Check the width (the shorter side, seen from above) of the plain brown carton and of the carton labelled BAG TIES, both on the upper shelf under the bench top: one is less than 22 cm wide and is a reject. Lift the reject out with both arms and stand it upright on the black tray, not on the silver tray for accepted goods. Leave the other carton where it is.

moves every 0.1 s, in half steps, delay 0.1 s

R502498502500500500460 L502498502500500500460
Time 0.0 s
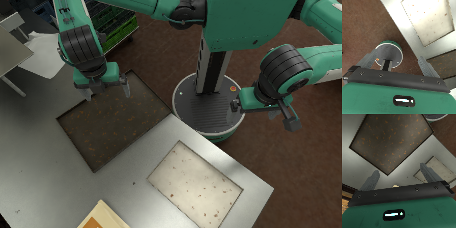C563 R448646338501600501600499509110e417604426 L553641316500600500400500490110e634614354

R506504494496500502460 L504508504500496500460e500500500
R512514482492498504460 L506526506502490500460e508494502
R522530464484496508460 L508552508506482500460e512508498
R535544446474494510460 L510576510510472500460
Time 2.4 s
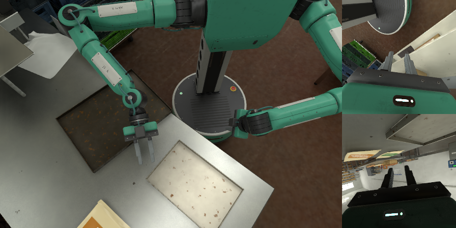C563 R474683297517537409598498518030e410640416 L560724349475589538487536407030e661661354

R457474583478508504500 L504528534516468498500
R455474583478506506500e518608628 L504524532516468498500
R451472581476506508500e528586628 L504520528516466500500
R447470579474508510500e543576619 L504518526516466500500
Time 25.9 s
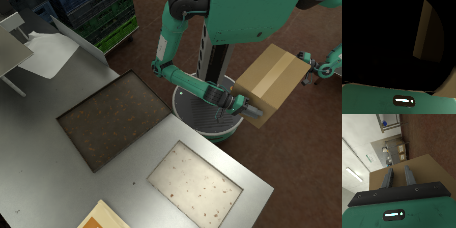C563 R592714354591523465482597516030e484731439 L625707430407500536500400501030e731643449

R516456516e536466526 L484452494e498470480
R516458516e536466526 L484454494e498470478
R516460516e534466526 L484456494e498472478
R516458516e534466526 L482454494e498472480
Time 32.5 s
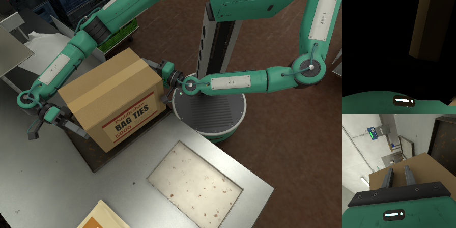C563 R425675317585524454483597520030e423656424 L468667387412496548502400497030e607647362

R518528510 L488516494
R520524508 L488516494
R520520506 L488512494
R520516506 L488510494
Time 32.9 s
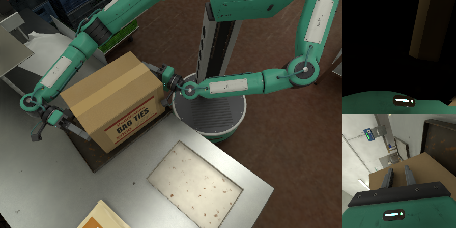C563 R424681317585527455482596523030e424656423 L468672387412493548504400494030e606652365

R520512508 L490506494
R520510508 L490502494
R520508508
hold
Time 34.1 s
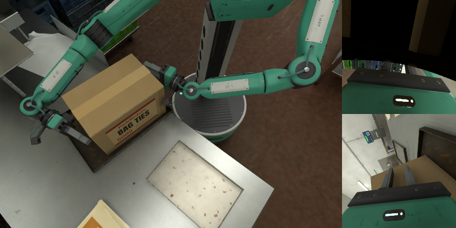C563 R422684314583529453480595524030e424656420 L471674390414495551503400495030e607651365

R462452488500502502540 L556472523500502500540
R462438494500500500540 L556462515498502500540
R468428502500500500540 L548458505500502500540
R476428508500500500540 L538458496500500500539
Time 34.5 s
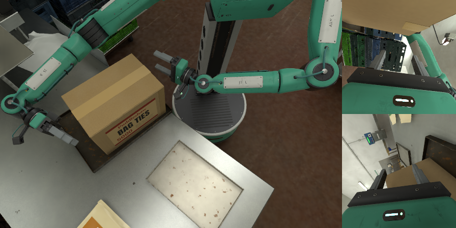C563 R414673311583530453480595525072e422650414 L483667394414495551503400496082e619649361

R484436512 L526462494
R490448512 L518468492
R496464510 L512478494
R498478508 L508486496
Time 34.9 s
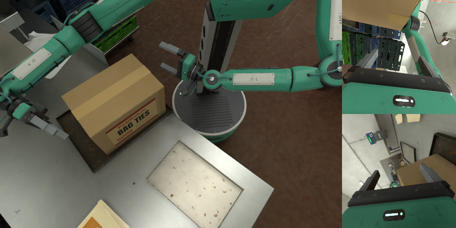C563 R410661313583530453480595525110e419644415 L488660392414495551503400496110e625644358

L504492500
R502494504
R504496504
hold
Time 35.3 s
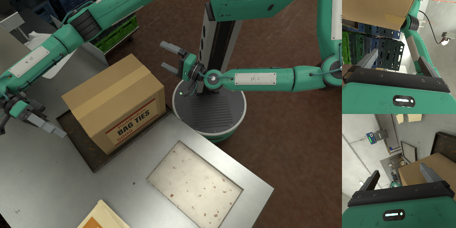C563 R409659313583530453480595525110e418643415 L488659392414495551503400495110e626642357

L502498502
hold
hold
hold
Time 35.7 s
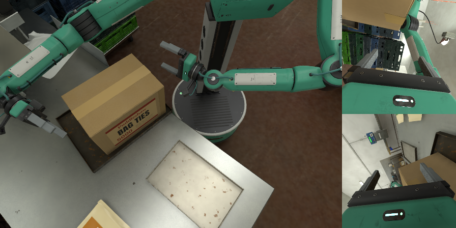C563 R409659313583530453480595525110e418643415 L488659391414495551503400495110e626642357

hold
hold
hold
hold
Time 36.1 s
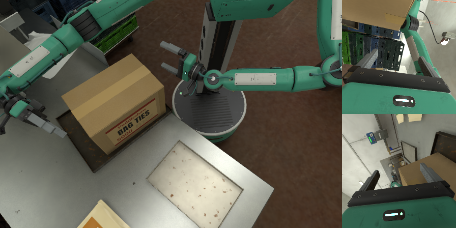C563 R409659313583530453480595525110e418643415 L488659391414495551503400495110e626642357

done
